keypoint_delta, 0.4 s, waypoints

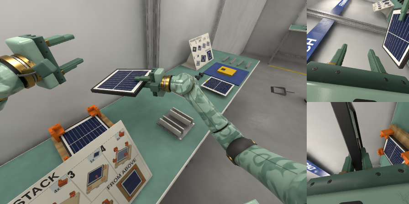R -68 299 476, -92 16 37, 15 99 -5, 18. L -230 125 367, 36 0 93, 0 100 0, 56. Base. Camera 615, 0 66 75, 100 0 0

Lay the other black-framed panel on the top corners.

R477469522502482499491448502 L499500500500500500500500500 B500500499
